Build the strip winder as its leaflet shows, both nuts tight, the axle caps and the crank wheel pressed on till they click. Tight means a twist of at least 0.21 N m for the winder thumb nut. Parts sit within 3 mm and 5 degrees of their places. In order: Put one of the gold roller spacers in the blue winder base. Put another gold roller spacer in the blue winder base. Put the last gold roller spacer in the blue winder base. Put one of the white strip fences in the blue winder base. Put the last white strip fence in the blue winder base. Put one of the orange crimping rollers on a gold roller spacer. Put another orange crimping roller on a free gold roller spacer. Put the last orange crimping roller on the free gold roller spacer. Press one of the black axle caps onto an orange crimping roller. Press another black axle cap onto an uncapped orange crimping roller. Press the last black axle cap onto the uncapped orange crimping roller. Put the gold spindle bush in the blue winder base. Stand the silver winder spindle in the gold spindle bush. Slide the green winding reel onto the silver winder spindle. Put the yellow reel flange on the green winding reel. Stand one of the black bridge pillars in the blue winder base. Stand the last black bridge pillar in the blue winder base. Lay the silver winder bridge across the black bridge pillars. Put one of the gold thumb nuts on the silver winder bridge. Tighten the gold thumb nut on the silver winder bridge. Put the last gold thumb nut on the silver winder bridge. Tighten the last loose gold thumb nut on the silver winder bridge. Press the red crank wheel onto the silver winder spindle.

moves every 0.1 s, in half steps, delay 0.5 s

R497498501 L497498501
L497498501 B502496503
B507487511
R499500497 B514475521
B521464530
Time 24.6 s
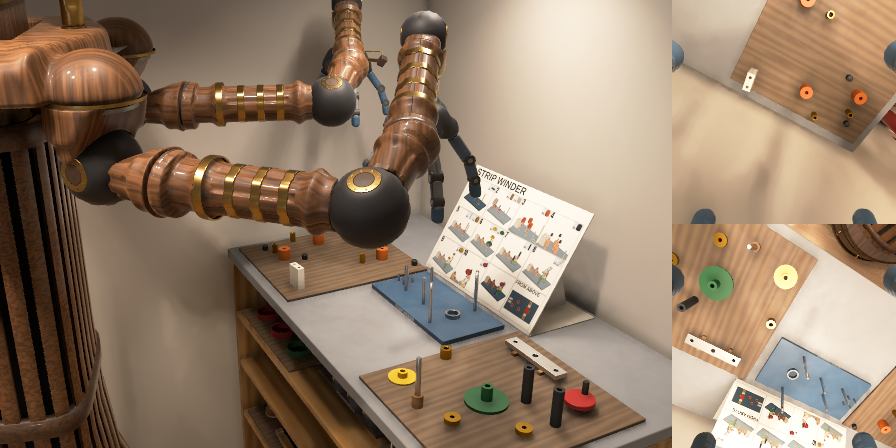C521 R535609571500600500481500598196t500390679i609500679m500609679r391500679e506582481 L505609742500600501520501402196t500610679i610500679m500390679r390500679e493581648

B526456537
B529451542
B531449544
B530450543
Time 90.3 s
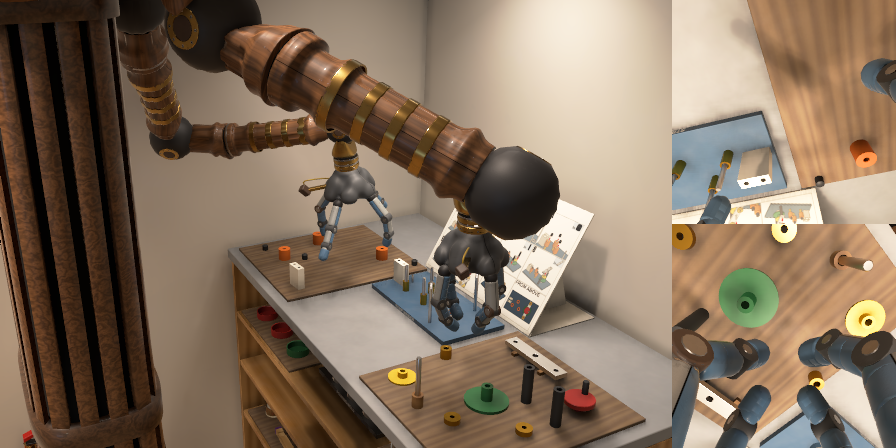C521 R558665555500600500456500590040t500470679i530500679m500530679r470500679e547569455 L506671673513599507417507556154t500589679i644500659m500416679r354500657e398610684

L431524503508524496500t500492500m500512500e443432533
L453524508510524497500t500491500m500512500e474428548
L474522507507520498500t500489500m500512500e498446542
L500500500500500500500t500488500m500512500
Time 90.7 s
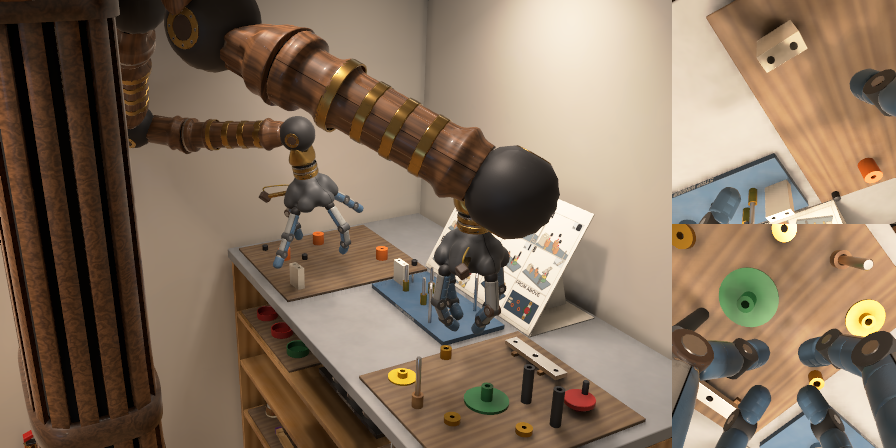C521 R559665555500600500456500590040t500470679i530500679m500530679r470500679e547569455 L485673668519598511430506571129t500579679i644500659m500431679r354500657e374604686

Lt500488500m500512500
Lt500488500m500505500
Lt500488500m500506500
L497498500t500488500
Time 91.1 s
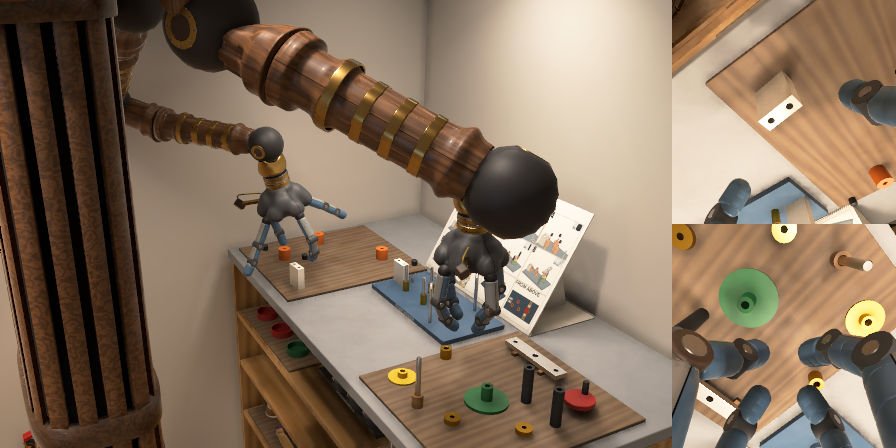C521 R558665555500600500456500590040t500470679i530500679m500530679r470500679e547569455 L474677668524596513441503580104t500569679i644500659m500445679r354500657e360592691

Lm500501500
Lt500493498i500500499m500513496r503500502
Lt500498500i502500498m500501500r499500500
Lt500496499i502500498m500505499r500500501e493520479
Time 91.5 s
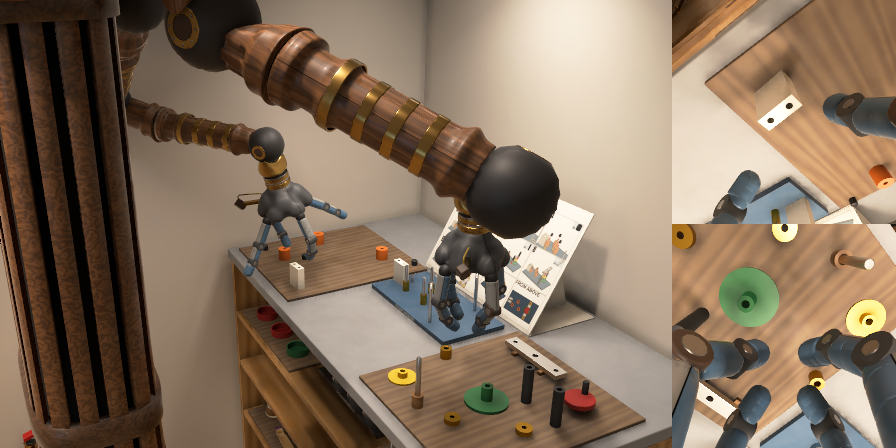C521 R559665555500600500456500590040t500470679i530500679m500530679r470500679e547569455 L474677668524596513441503581077t500553679i644500659m500456679r354500657e360592691

Lt500490497i500500499m500511496r504500503e485538458
Lt500501500i504500497m500498500r500499500e484544449
Lt500502502m500494502r499500499e487544449
Lt500504502i505500496r497500497e491538454
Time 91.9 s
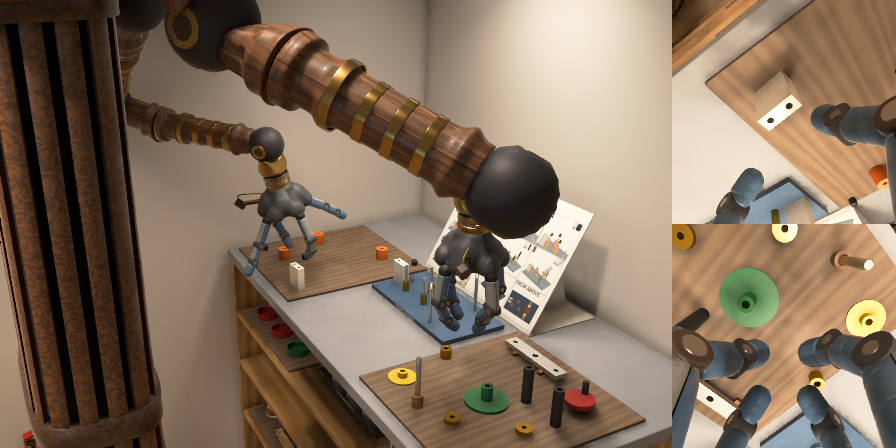C521 R559665555500600500456500590040t500470679i530500679m500530679r470500679e547569455 L474677668523596513441503580059t500542678i643500661m500464678r356500659e360592691

Li505500496r495500496
Li502500498r495500496
Lr495500496
Li502500498
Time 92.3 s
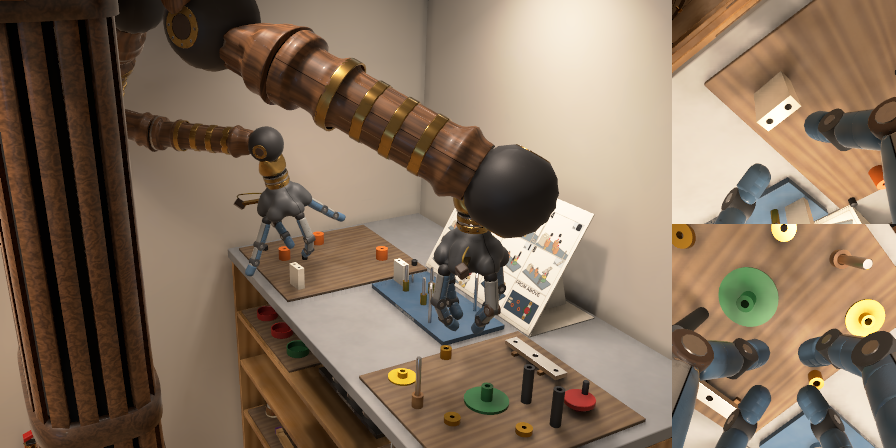C521 R558665556500600500456500590040t500470679i530500679m500530679r470500679e547569455 L474677669524596513441504581051t500538677i641500662m500468676r359500662e357597684

hold
hold
L498496499497500507500e521496519
L500494500491502518500r498500498e551484551
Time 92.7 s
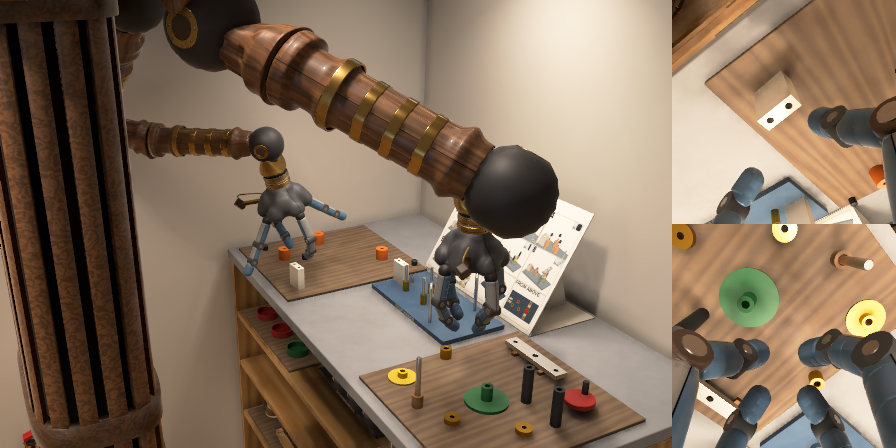C521 R559665555500600500456500590040t500470679i530500679m500530679r470500679e547569455 L474677669524596513441503581060t500540679i644500659m500461679r355500659e355602678

L502490504484504526500e568480559
L502488507483506528500
L498492509483506528500
L497502507483506527500
L496510505483504527500
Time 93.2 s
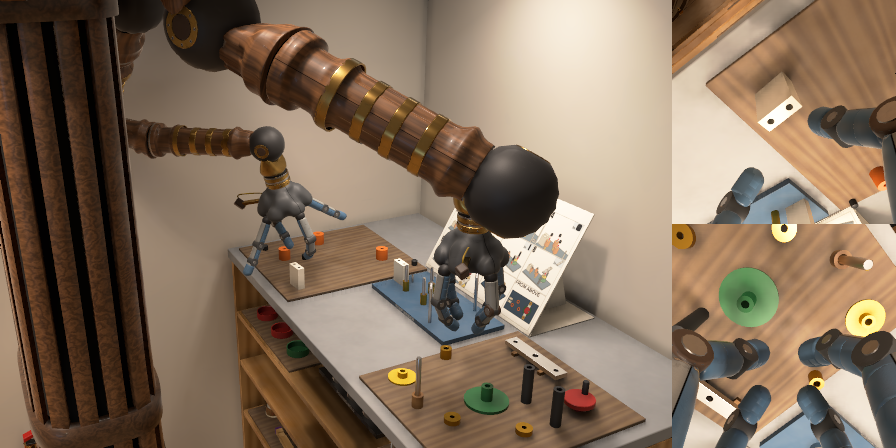C521 R558665555500600500456500590040t500470679i530500679m500530679r470500679e547569455 L473677668521597512441503580060t500540679i644500659m500461679r356500659e357602679

L499516504483504527500
L502518501484504523500
L503514500487504520500
L500508500492502514500
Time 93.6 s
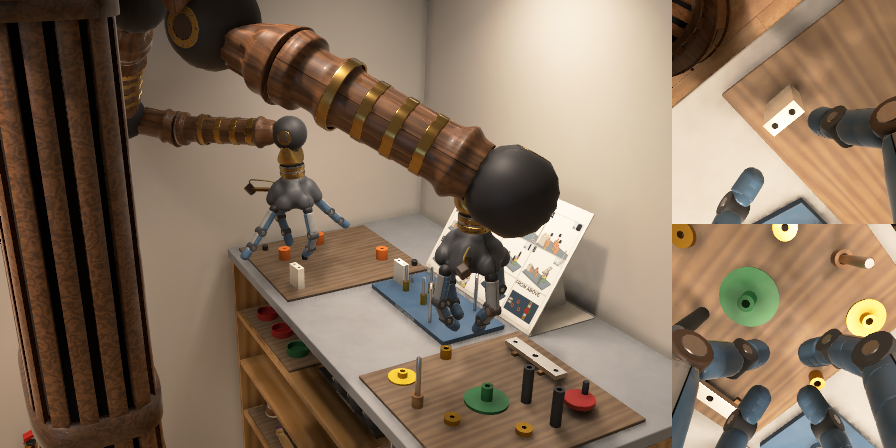C521 R559665556500600500456500590040t500470679i530500679m500530679r470500679e547569455 L473676669502600500443501582060t500540679i644500659m500461679r356500659e370599689

hold
hold
hold
hold
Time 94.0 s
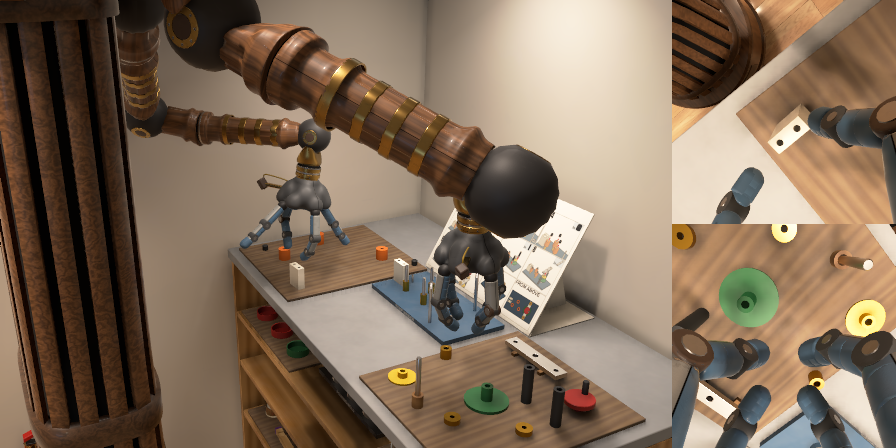C521 R559665555500600500456500590040t500470679i530500679m500530679r470500679e547569455 L472679670482598487446501584060t500540679i644500659m500461679r356500659e383599693

L498508499
L500518497
L500530497
L501536498
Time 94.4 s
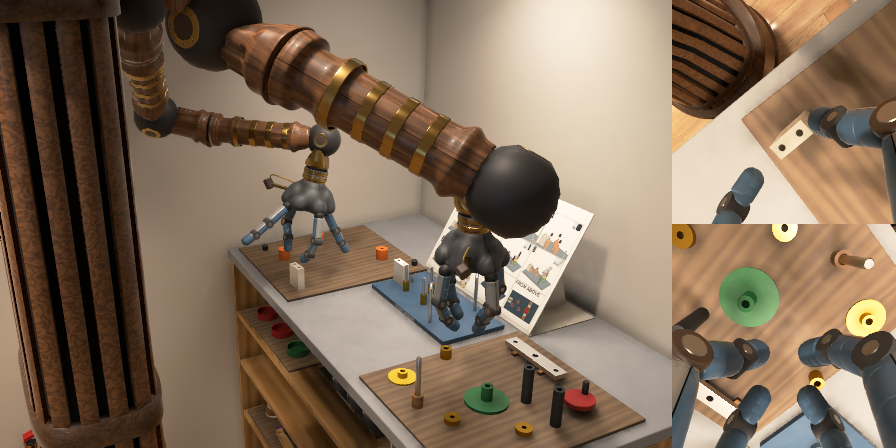C521 R559665556500600500456500590040t500470679i530500679m500530679r470500679e547569455 L472680670476596484447501585060t500540679i644500659m500461679r356500659e387599694

L498534499
L498526499t500498500i502500498m500503500r498500498
L498516499t500492500m500509500
L498510499t500489500m500511500
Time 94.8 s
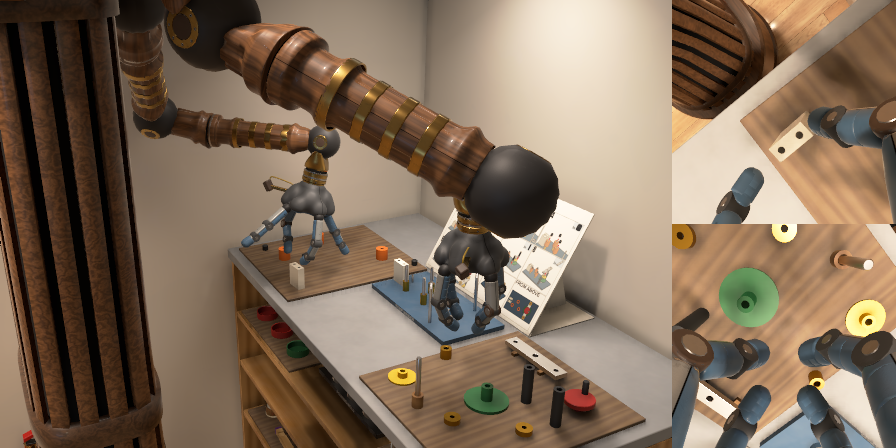C521 R559665555500600500456500590040t500470679i530500679m500530679r470500679e547569455 L472682670476596484447501584060t500540679i644500659m500461679r356500659e387600693

Lt500498499i502500498m500505498
Lt500489495i499500500m500517492r500501500
Lt500496499i502500498m500506498r498500498
Lt500488496i501500499m500516494r501500500
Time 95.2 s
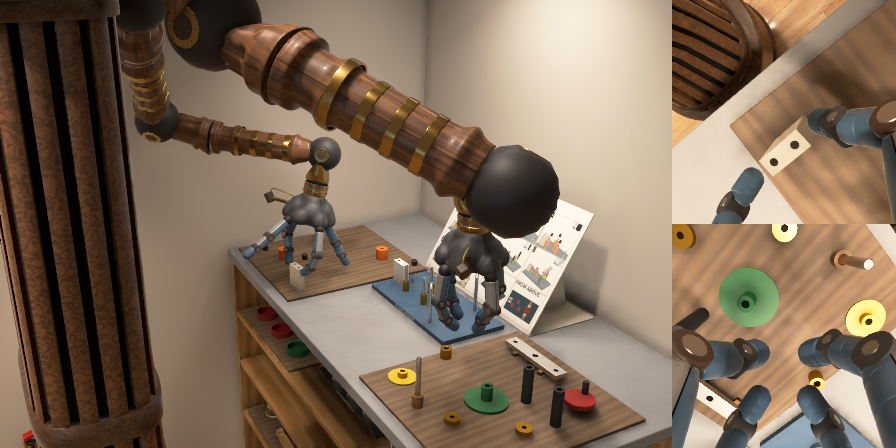C521 R559665555500600500456500590040t500470679i530500679m500530679r470500679e547569455 L472689670476596484447501584059t500540679i644500659m500461679r356500660e388602692

Lt500480490i499500501m500528485r503500502
L498498499t500476487i495500504m500535479r506500505
L498488499t500478488i493500505m500531481r505500504
L498474499502498501500t500480489i493500505m500529483r504500503
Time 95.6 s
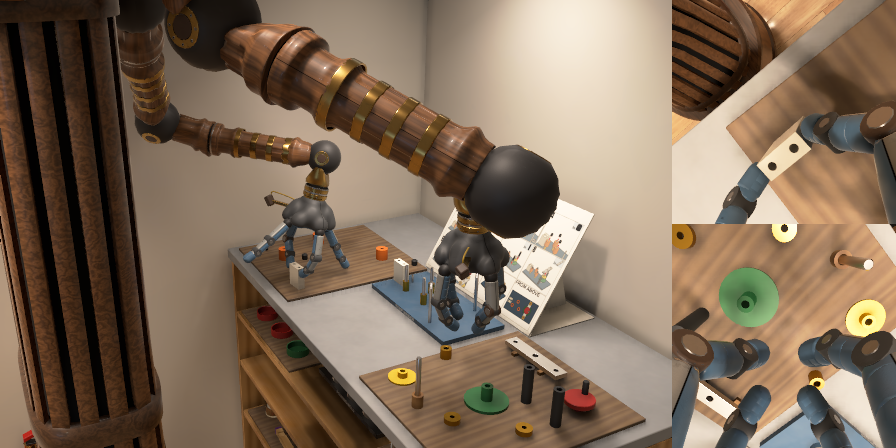C521 R559665555500600500456500590040t500470679i530500679m500530679r470500679e547569455 L472691670476596484447501585041t500532677i642500661m500471677r357500660e388602691

L498458499503492500500t500481490i494500504m500527484r504500503
L501450498504486501500i493500505m500526485
L506458499507476501500t500482491i493500504r503500502
L508472499510470500500i496500503m500526486
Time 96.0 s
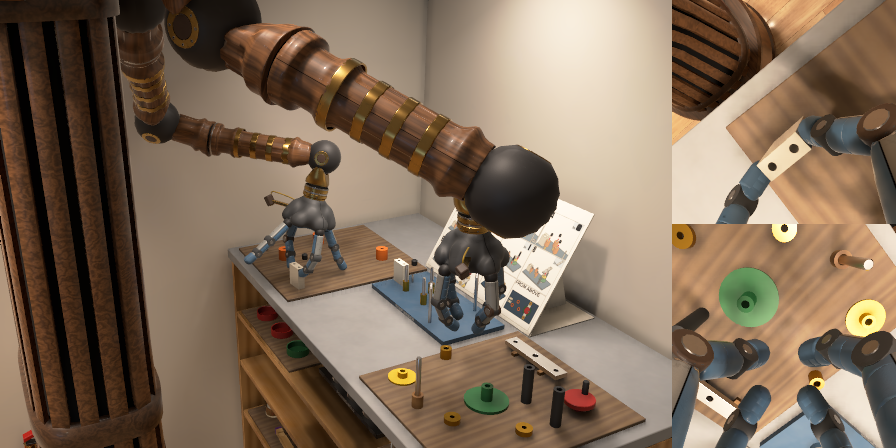C521 R559665555500600500456500590040t500470679i530500679m500530679r470500679e547569455 L472691670476596484447501585038t500530678i638500664m500473678r365500667e388602691

L511478499511466499500e505494507
L516478500511466499500i499500501m500525486e509488515
L520480501510466497500t500483491i502500499e512500502
L524482499510464497500
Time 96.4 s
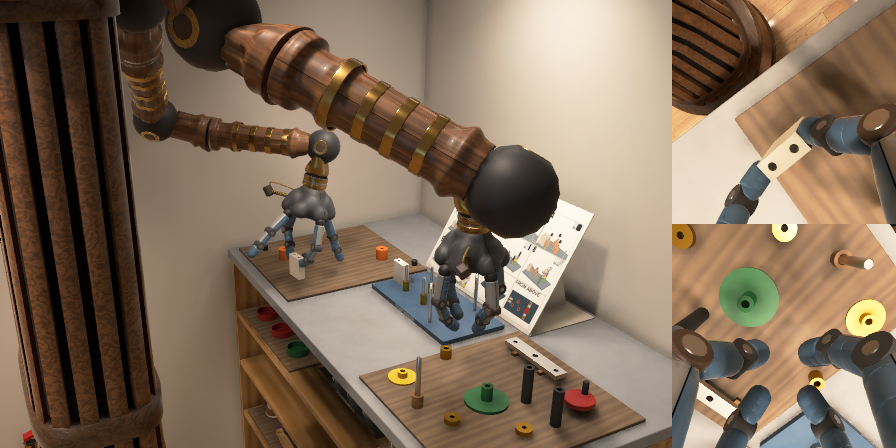C521 R559665556500600500456500590040t500470679i530500679m500530679r470500679e547569455 L473683670477596485442499581038t500530678i630500670m500473678r369500670e387601692

L526484500510464497500m500524487e519510495
L528488500510466497500e526492513
L530488501508466496500e525492510
L533488501508466496500
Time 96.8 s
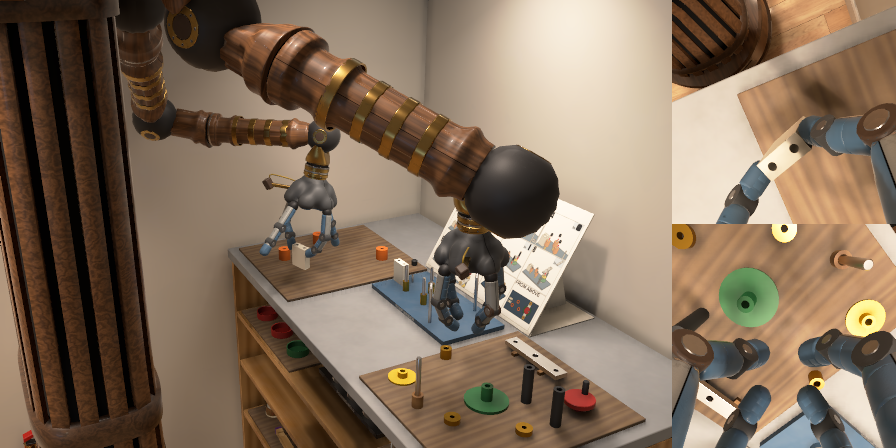C521 R559665555500600500456500590040t500470679i530500679m500530679r470500679e547569455 L476677670481597488423493564038t500530678i627500673m500472678r371500671e387600693

L531492499508466496500
L531494499508466496500
L531494499507464495500
L531494499507464495500
